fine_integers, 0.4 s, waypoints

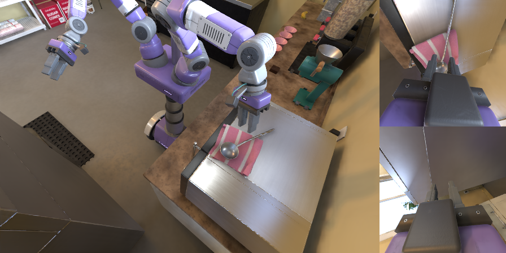R 540 -152 351, 88 32 -34, -28 -21 -94, 30. L 286 561 386, 13 32 -94, 33 88 34, 30. Camera 648 576 825, -46 -29 -84, -61 79 6
53958,-15231,35099,-17138,10721,-8724,3047,28563,56055,38566,5353,29809,5191,3006

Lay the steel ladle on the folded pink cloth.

53947,-15300,35091,-17134,10723,-8715,3047,26089,42580,45606,5367,29800,5120,3006
